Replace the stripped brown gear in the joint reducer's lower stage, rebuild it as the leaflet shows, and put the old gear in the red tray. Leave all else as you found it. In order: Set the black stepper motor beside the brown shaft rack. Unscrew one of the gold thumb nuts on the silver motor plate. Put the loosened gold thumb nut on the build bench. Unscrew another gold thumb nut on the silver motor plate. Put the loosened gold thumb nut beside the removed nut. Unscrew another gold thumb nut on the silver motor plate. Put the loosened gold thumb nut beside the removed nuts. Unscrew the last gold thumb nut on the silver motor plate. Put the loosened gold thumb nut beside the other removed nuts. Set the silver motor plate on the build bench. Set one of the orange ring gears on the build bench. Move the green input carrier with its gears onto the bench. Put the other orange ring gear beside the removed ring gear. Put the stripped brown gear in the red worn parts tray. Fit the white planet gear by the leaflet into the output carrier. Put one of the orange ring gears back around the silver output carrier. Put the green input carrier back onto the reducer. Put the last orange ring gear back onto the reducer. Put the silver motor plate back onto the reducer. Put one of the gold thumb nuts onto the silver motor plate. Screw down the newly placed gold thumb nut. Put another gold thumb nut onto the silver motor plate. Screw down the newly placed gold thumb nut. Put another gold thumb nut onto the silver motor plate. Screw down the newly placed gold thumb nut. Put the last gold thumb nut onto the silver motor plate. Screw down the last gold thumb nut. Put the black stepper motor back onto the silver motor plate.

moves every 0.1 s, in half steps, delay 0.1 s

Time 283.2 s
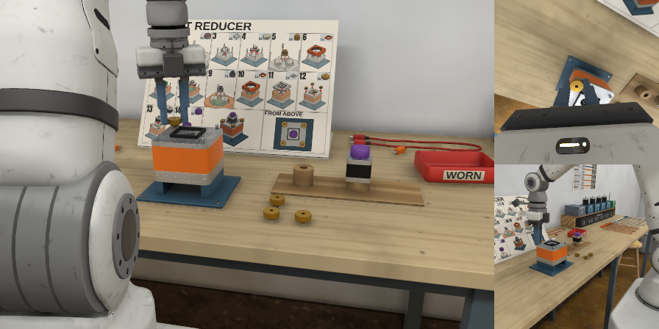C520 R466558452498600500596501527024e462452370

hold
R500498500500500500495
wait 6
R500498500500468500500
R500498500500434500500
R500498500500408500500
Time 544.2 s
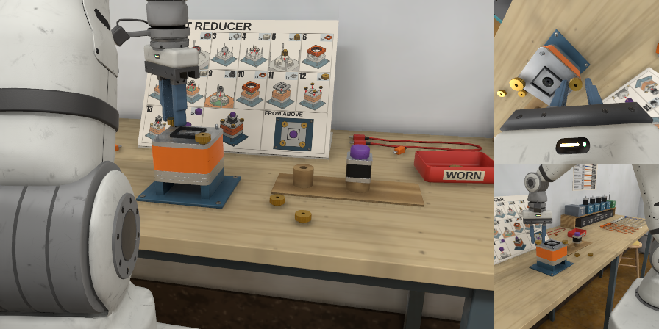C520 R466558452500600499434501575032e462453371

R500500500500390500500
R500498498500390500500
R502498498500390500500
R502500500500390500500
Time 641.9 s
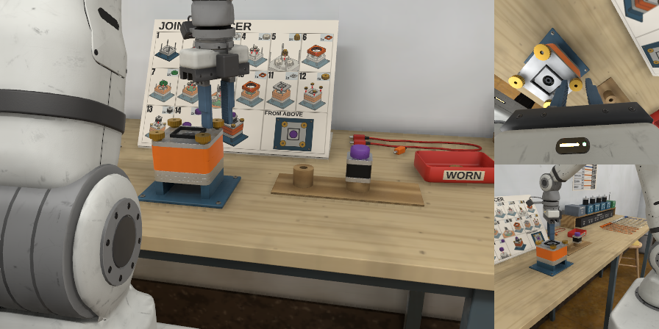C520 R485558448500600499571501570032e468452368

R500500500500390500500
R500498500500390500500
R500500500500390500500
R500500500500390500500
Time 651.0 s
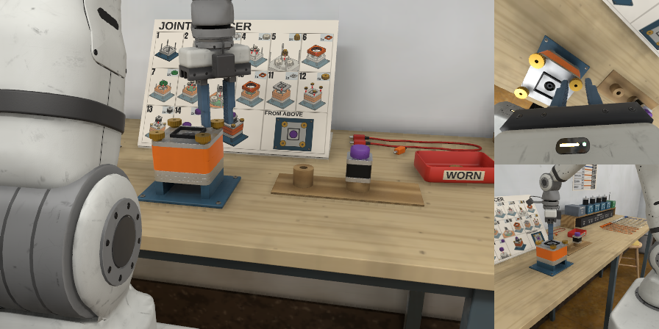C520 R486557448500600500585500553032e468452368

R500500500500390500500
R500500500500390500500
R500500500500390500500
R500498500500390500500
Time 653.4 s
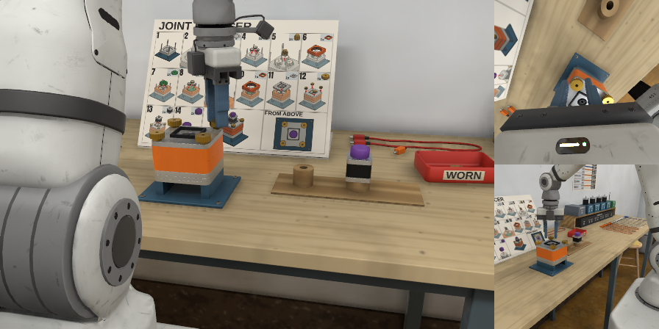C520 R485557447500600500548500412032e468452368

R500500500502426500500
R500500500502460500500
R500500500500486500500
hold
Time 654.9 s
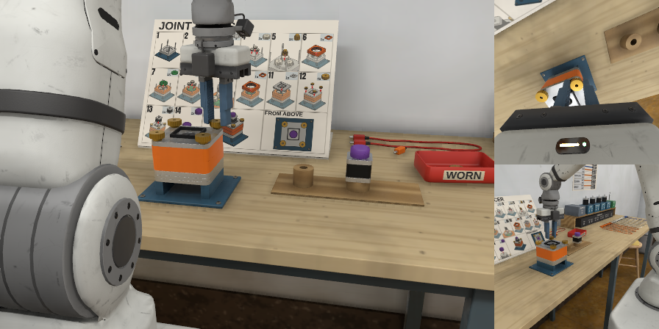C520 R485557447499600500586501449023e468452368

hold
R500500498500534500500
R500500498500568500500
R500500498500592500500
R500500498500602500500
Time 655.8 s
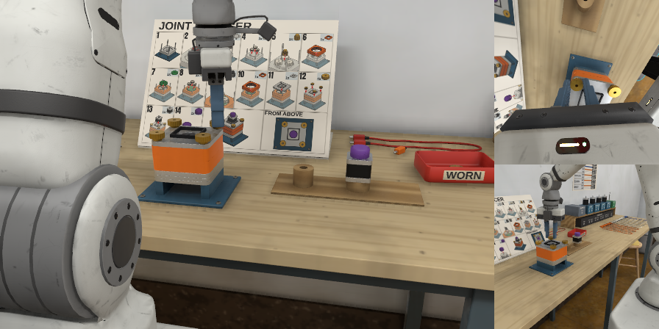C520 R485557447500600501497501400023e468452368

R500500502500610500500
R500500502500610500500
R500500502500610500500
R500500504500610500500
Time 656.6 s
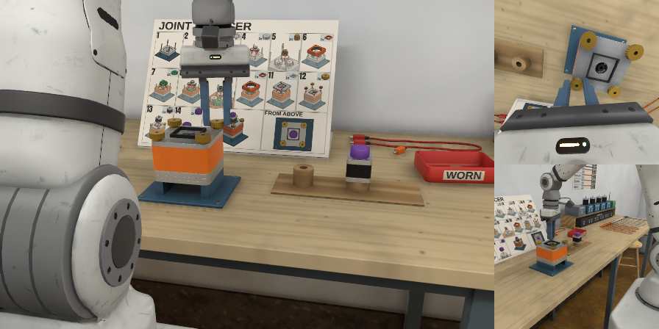C520 R485557447501600499400501502023e468452368

R501500506502610500500
R503500506502610498500
R504500504502610498500
R504502504502610500500
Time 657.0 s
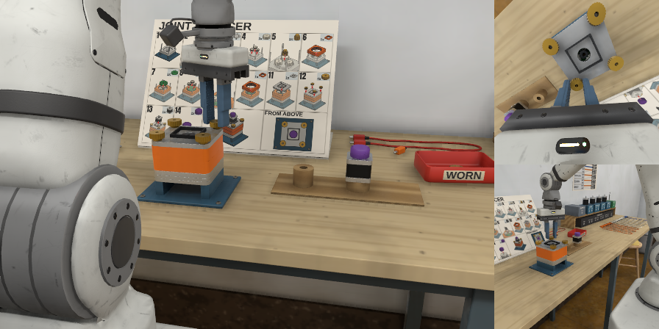C520 R485557447500600499430501571023e468452368

R504502504502610498500
R506502503502610498500
R506502503500610498500
R506502503500610500500
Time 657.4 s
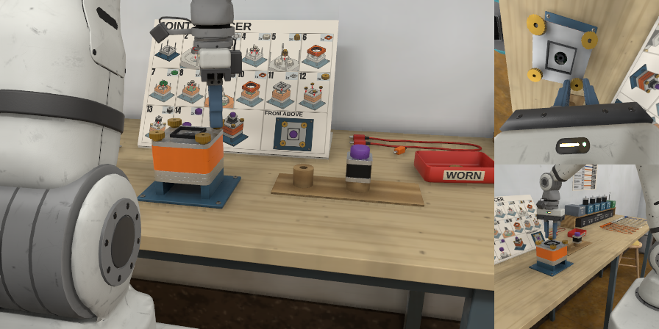C520 R485557448500600499500501600023e468452368

R506502501500610498500
R506500501500610498500
R506500501500610498500
R504500498500608498500
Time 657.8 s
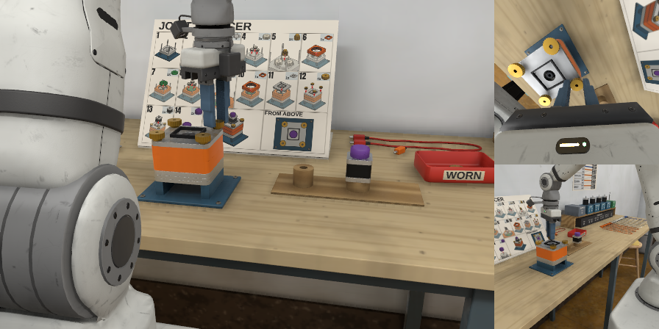C520 R485557448499600499570501571023e468452368

R504500498500600498500
R504500498500584498500
R504500498500552498500
hold
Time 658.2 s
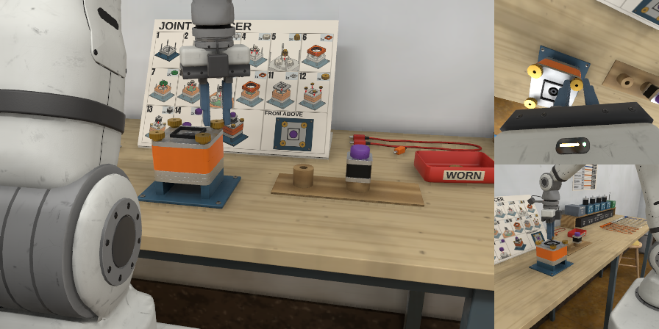C520 R485557447499600500599501514023e468452368

hold
hold
R500500500500500500500
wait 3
R500500500500500500515
R500500500500500500509
hold
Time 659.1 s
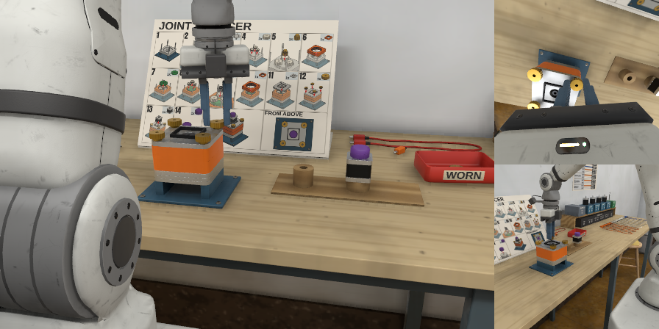C520 R485557447499600500599501510023e468452368

hold
R502500498500486500500
R502500498500456498500
R502500498500428498500
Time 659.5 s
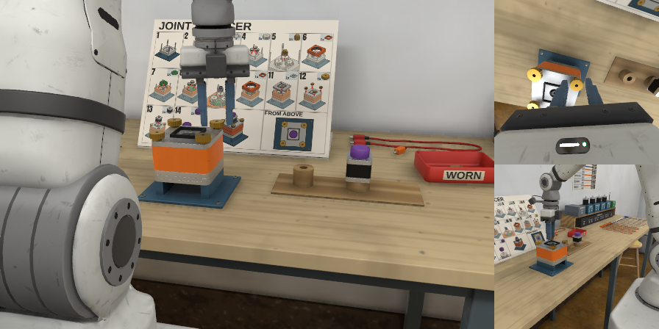C520 R485557447499600500599501513032e468452368

R500500500500406500500
R500500500500394500500
R500498500500390500500
R500498500500390500500
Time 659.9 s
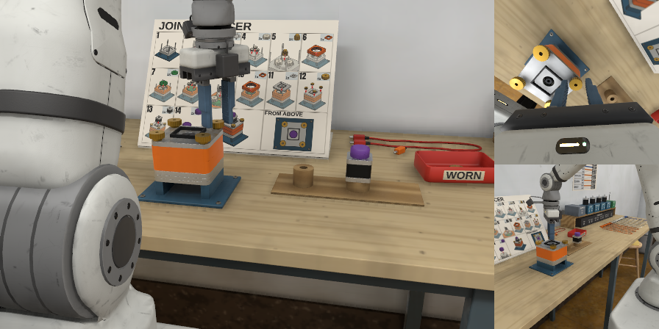C520 R486557448499600500574500568032e468452368

R500500500500390500500
R500500500500390500500
R500500500500390500500
R500500500500390500500
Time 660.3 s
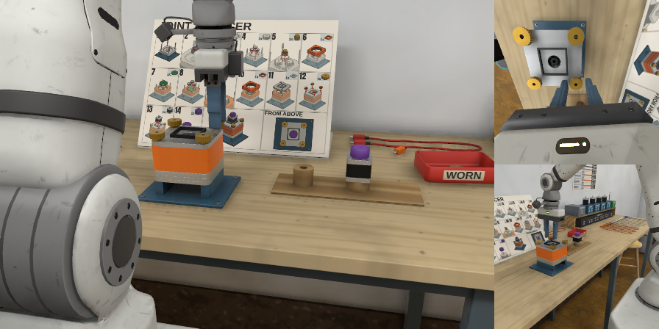C520 R485557448500600500505500600032e468452368

R500500500500390500500
R500500500500390500500
R500500500500390500500
R500500500500390500500
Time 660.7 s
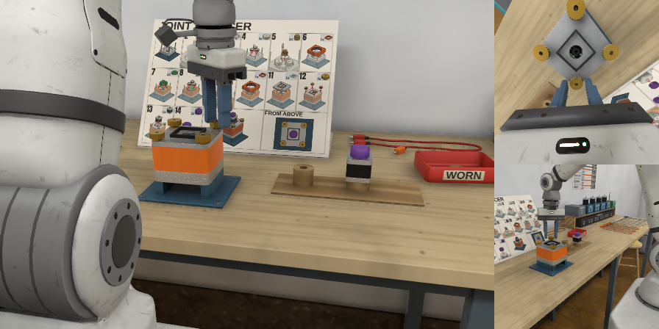C520 R485557448500600500433500575032e468452368

R500498500500390500500
R500498498500390498500
R500498498500390498500
R500498500500390500500
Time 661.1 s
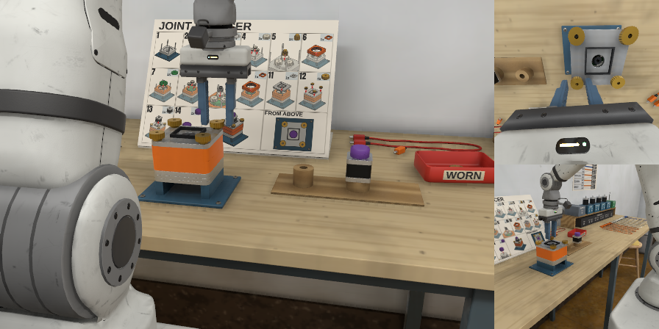C520 R485557448500600500400500506032e468452368

R500500500500390500500
R500500500500390500500
R500500500500390500500
R500498500500390500500
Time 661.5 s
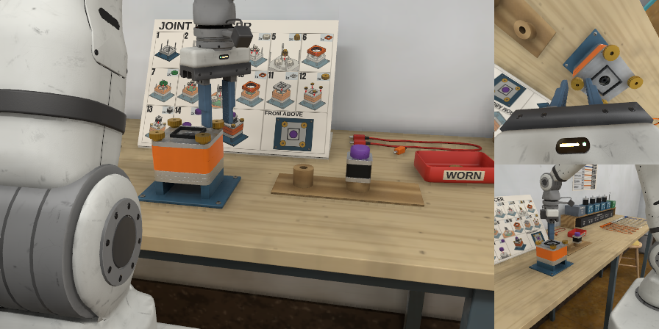C520 R485557447500600501425501434032e468452368

R500500500500390500500
R500498500500390500500
R500500500500390500500
R500500500500390500500
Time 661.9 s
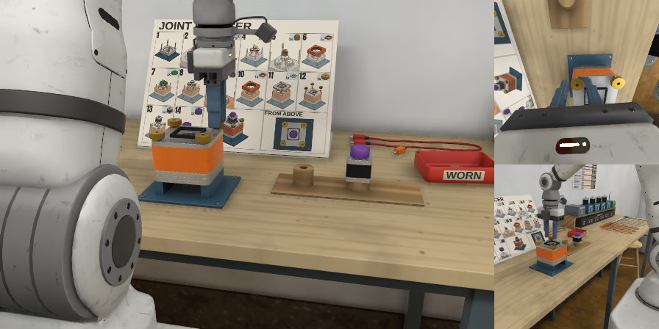C520 R485557447500600500492500400032e468452368

R498500500500390500500
R500498500500394500500
R500498500502404500500
R500500500502426500500
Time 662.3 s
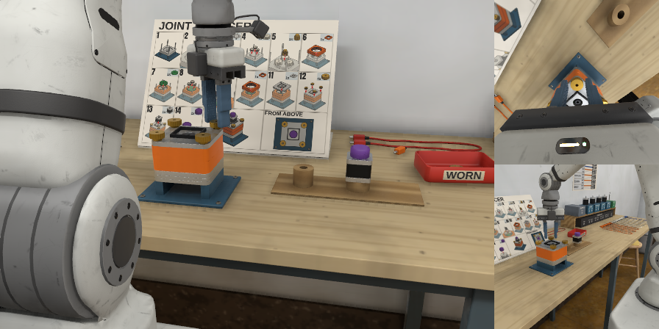C520 R485557447500600500564500423032e468452368

R500500500500460500500
hold
hold
R500500500500500500500
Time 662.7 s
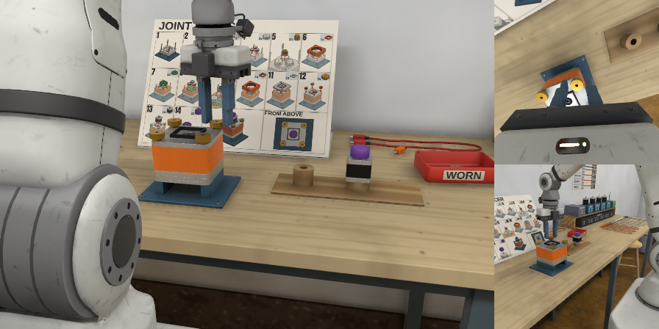C520 R485557447499600500586501449032e468452368

hold
R500500500
hold
R500498498500500500495
hold
R500500500
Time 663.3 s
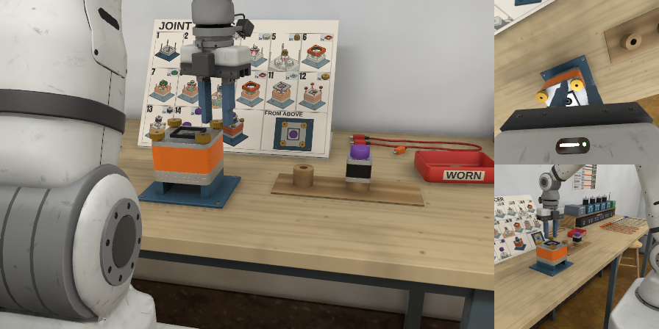C520 R485557447499600500586501449029e468452368

R500500500500500500495
hold
R500500500500500500495
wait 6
R500502500
hold
hold
R500502500500532500500
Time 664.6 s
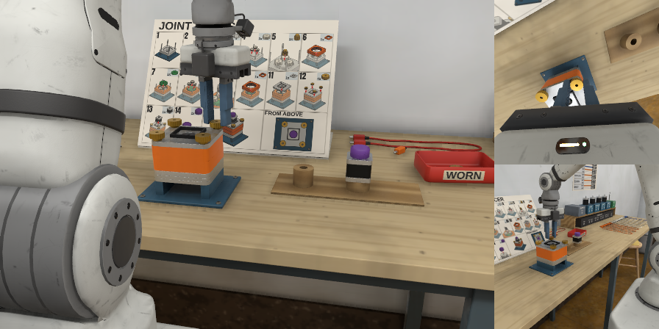C520 R485557447499600500586501449024e468452368

R500502500500566500500
R500502500500594500500
R500502500500604500500
R498502500500610500500
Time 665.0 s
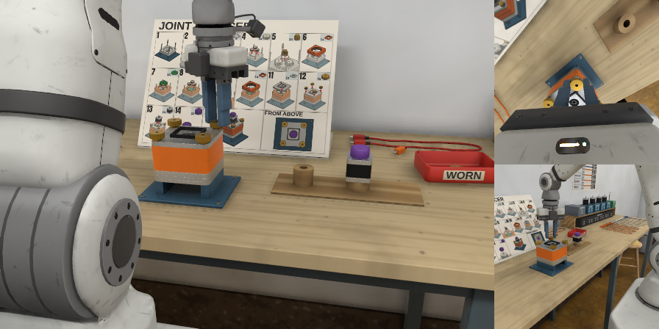C520 R485557447500600500561501421024e468452368

R498502500500612500500
R498502500500612500500
R498502500500612500500
R500502502500612500500
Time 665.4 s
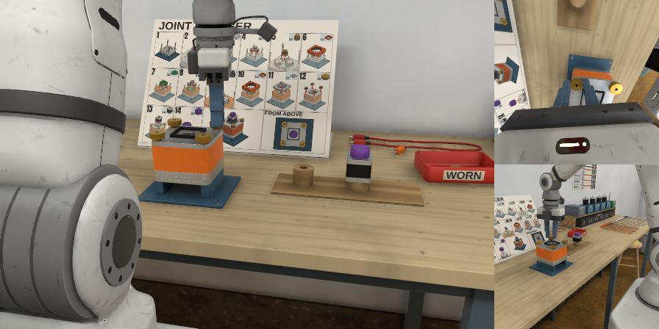C520 R485557447500600501488501401024e468452368

R500502502500612500500
R500502504500612500500
R500502504500612500500
R500502504500612500500
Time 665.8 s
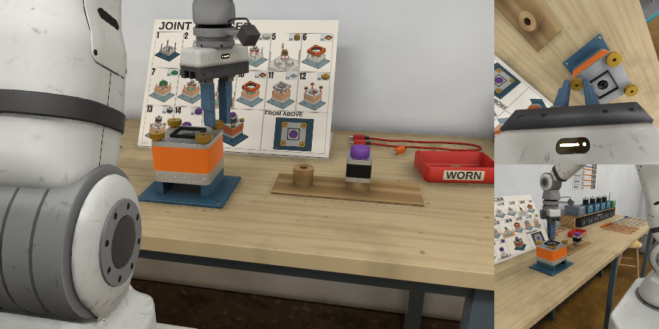C520 R485557447501600500422500438024e468452368

R500502504502612500500
R500502504502612500500
R500502504502612500500
R502502504500610500500
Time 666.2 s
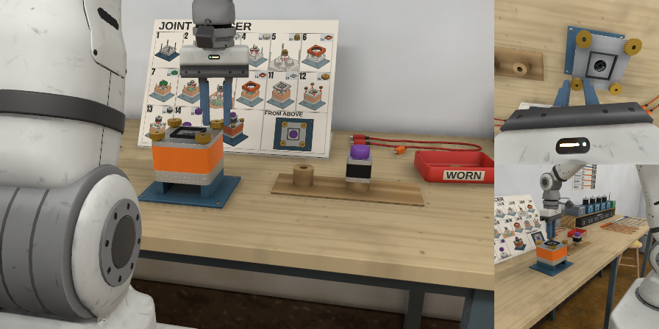C520 R485557447500600499401501511024e468452368

R502502504500610500500
R502502504500612498500
R504502504502612498500
R504502504502612498500
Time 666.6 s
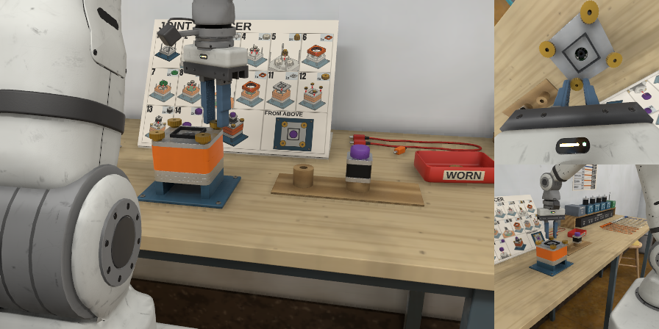C520 R485557447500600499436501577024e468452368

R504502502502612500500
R506502503500612500500
R506502501500612498500
R506502501500612498500
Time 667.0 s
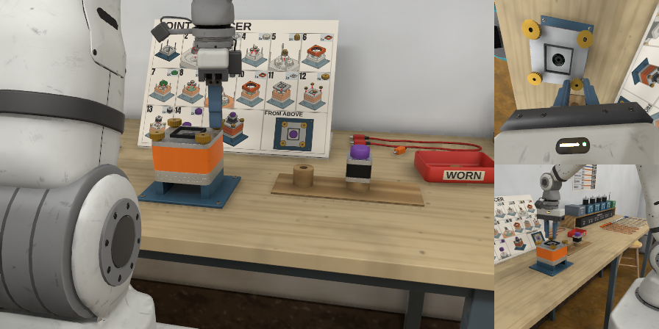C520 R485557448499600499509501600024e468452368

R506502501500612498500
R504502498500612498500
R504502498500610498500
R504502498500600498500
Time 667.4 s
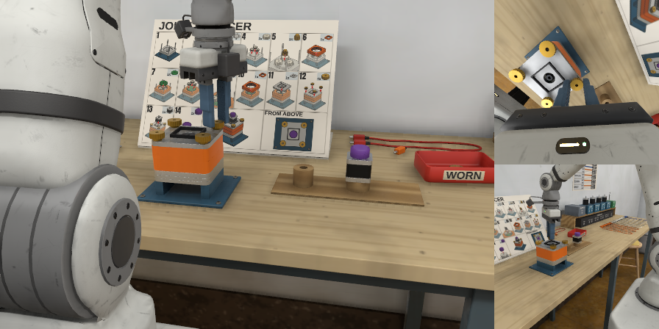C520 R485557448499600500576501565024e468452368

R504502498500586498500
R504502498500552498500
R502502498500522500500
hold
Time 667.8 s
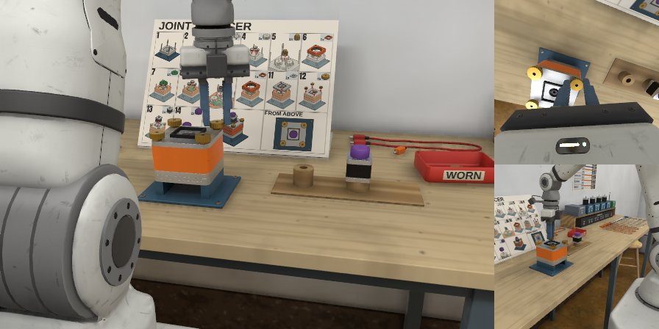C520 R485557447499600500599501513024e468452368

hold
R500500500
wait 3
R500500500500500500515
R500500500500500500508
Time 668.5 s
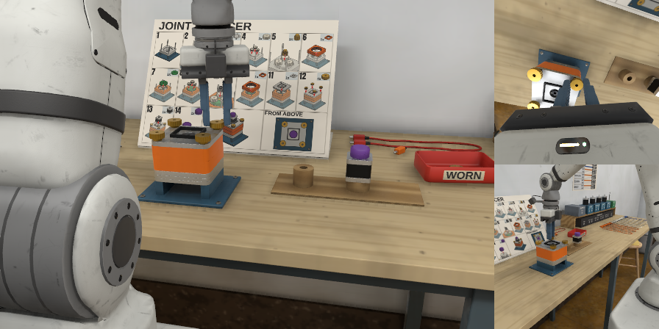C520 R485557447499600500599501511024e468452368

hold
hold
R500500500500498500500
R502500498500474500500
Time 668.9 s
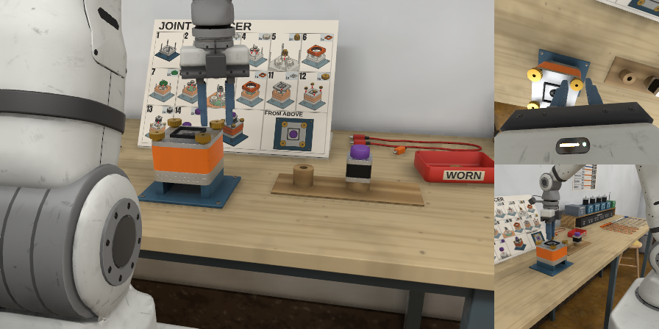C520 R485557447499600500599501511032e468452368

R502500498500442498500
R502500498500414498500
R500500500500398500500
R500500500500392500500
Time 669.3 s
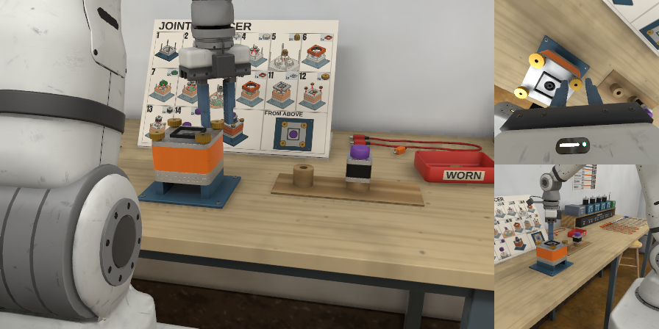C520 R486557447500600500585500552032e468452368

R498500500500390500500
R498500498500390500500
R500500500500390500500
R502500500500390500500
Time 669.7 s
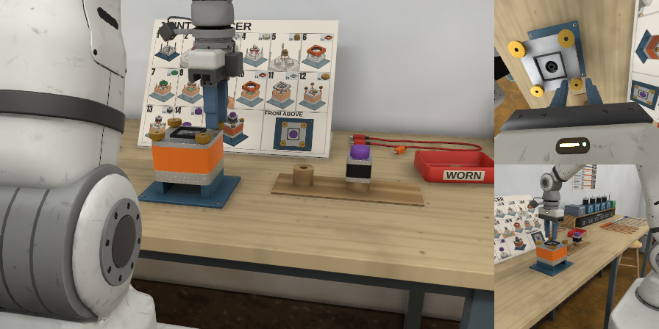C520 R485558448500600500524500597032e468452368

R500500500500390500500
R500500500498390500500
R500500500500390500500
R500500500500390500500
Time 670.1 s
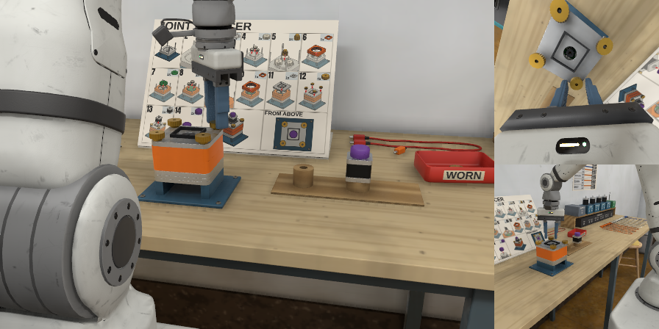C520 R485558448500600499449501586032e468452368

R500500498500390500500
R500500498500390500500
R500500500500390500500
R500500500500390500500
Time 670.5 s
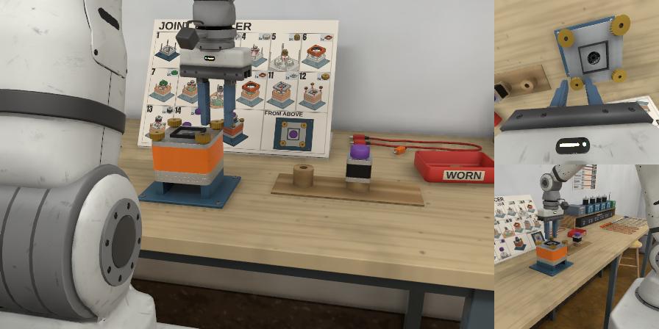C520 R485558447500600500403500526032e468452368

R500500500500390500500
R500500500500390500500
R500498498500390500500
R498498498500390500500
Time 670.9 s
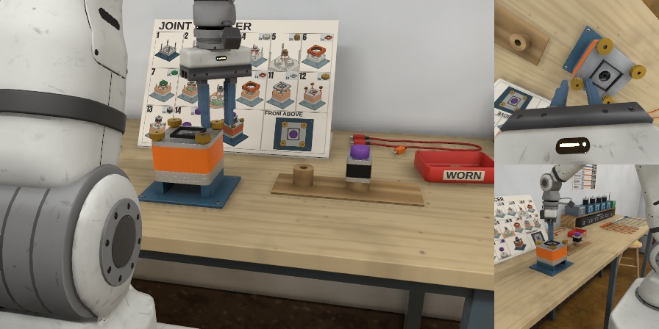C520 R485558447500600500413500450032e469452368

R500500498500390500500
R500500500500390500500
R500500500500390500500
R500500500502390500500
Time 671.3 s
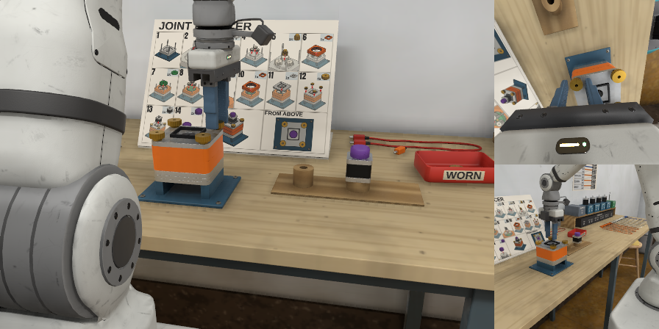C520 R485558447500600500473500404032e468452368

R500500500502390500500
R500500500500390500500
R500500500500392500500
R500500500500400500500
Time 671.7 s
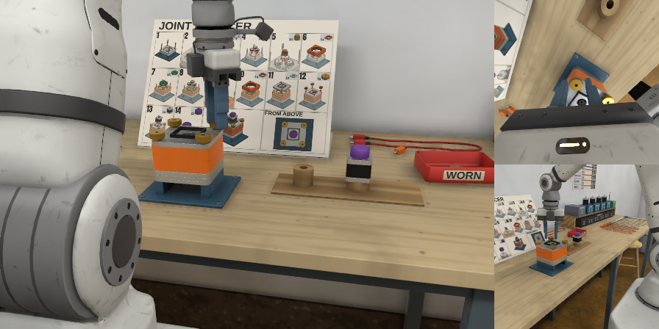C520 R485558447500600500548500413032e468452368

R502498500500412500500
R500500500500442500500
R500500500500474500500
hold
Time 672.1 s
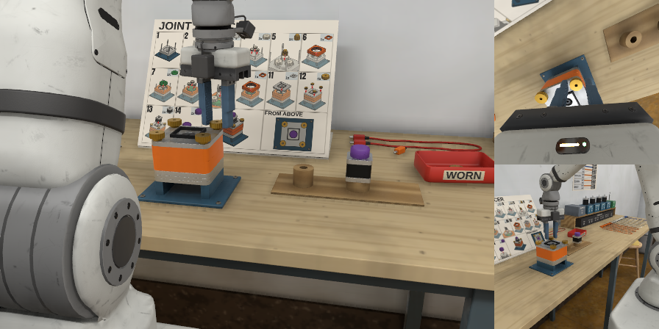C520 R485558447499600500586501448032e468452368

hold
R500500500500500500494
hold
hold
R500500500500500500494
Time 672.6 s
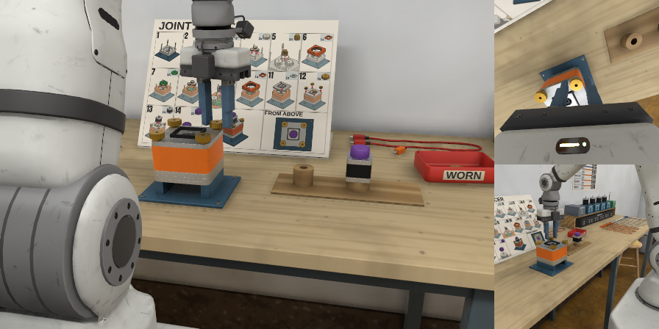C520 R485558447500600500586500449027e468452368

hold
R502500498500500500494
hold
R502500498500502500494
hold
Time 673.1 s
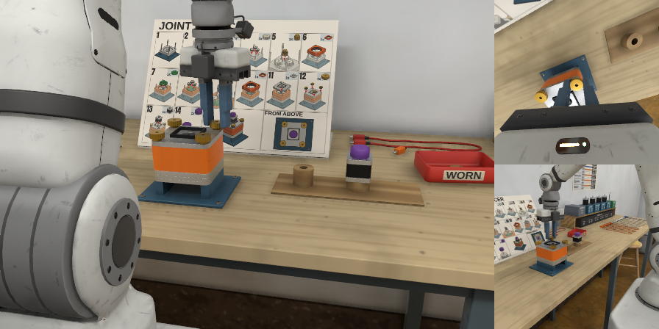C520 R485558447499600500586501449023e468452368

hold
R502500498500528500500
R502498498500556500500
R502500498500580500500
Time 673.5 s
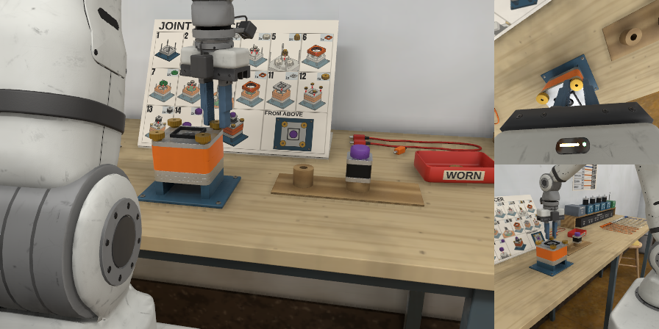C520 R485558447499600500579501439023e468452368

R502500498500592500500
R502500500500600500500
R500498500500602500500
R500500500498602498500
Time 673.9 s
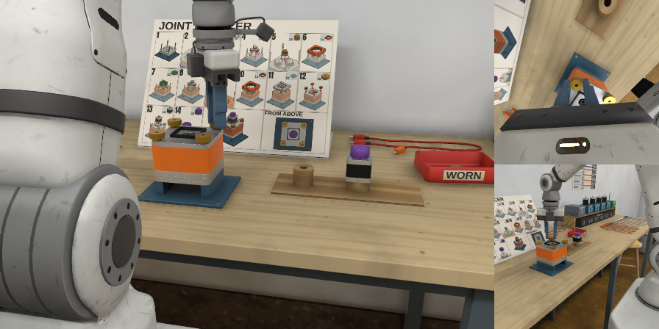C520 R485558447499600501527501404023e468452368

R500500500498598500500
R500500500500592500500
R500500500500588500500
R500500500500580500500
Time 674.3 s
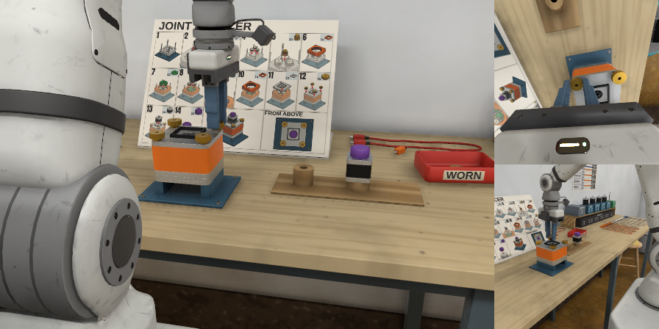C520 R485558447500600501461501408023e468452368

R500500500500574500500
R500500500500566500500
R500500500500560500500
R500500500500552500500
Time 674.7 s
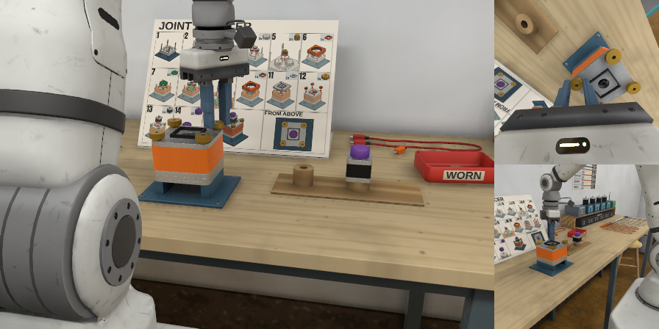C520 R485558447501600501421501439023e468452368

R502500500500544500500
R500500500500538500500
R500500500500532500500
R500500500500522500500
